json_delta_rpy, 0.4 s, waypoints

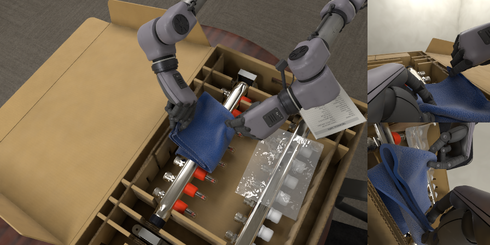R 689 -86 150, 66 1 -75, 0 100 1, 0, tips 14 47 123, 22 65 126, 5 45 63, -12 43 56, -28 40 51. L 601 38 138, 6 -64 -77, -98 12 -18, 0, tips 10 -44 123, 22 -59 125, 5 -45 63, -12 -43 56, -28 -40 51. Base. Camera 974 193 883, -36 -31 -88, -53 84 -8

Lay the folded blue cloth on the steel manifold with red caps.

{"right": {"position": {"x": 0.8, "y": 1.9, "z": 3.0}, "rotation": {"roll": 1.7, "pitch": -0.3, "yaw": 0.2}, "thumb": {"thumb_x": 1.8, "thumb_y": 9.0, "thumb_z": -3.4}, "index": {"index_x": -1.0, "index_y": -11.7, "index_z": -3.3}, "middle": {"middle_x": 0.0, "middle_y": 0.0, "middle_z": -0.1}, "ring": {"ring_x": 0.2, "ring_y": 0.1, "ring_z": 0.0}, "little": {"little_x": 0.2, "little_y": 0.1, "little_z": -0.1}}, "left": {"position": {"x": -0.1, "y": 0.1, "z": 0.0}, "thumb": {"thumb_x": 5.6, "thumb_y": -7.9, "thumb_z": -2.5}, "index": {"index_x": -0.5, "index_y": 9.5, "index_z": -3.5}}}
